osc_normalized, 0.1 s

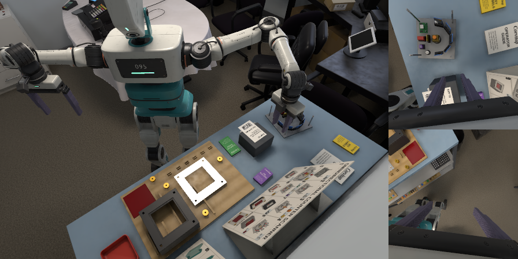R 329 -304 306, 0 -1 -100, -1 -100 1, 128. L 235 597 127, -1 1 -100, 80 60 0, 47. Base. Camera 905 326 930, -62 -11 -78, -8 99 -7

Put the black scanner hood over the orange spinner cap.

[0.000, 0.000, 0.000, 0.000, 0.000, 0.000, -1.00, 0.112, -0.126, 0.001, 0.003, 0.003, 0.140, 0.27, 0.000, 0.000, 0.000]
